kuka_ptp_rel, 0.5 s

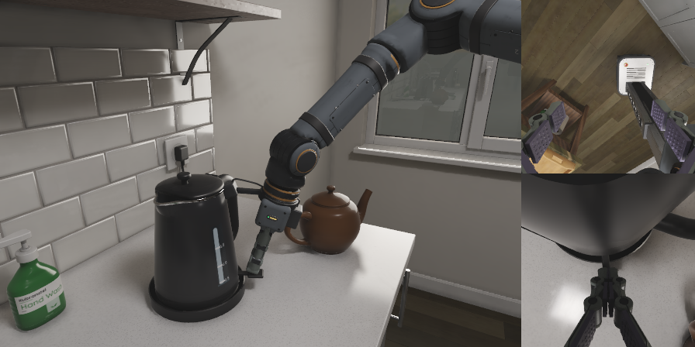R joints -40 116 94 97 -33 39, 493 -518 59, 28 -12 -95, -38 -93 0, 0. L joints 25 143 124 147 -87 19, 308 302 414, 0 0 -100, 0 -100 0, 106. Torso joints 792. Camera 624 42 428, -24 -92 -32, -97 25 -1

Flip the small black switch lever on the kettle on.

R: PTP_REL {A1 -2.67, A2 1.76, A3 -0.97, A4 1.86, A5 2.43, A6 -0.26}
R: GRIP(0.4)
L: PTP_REL {A1 -0.40, A2 0.49, A3 -0.18, A4 0.29, A5 0.32, A6 -0.31}
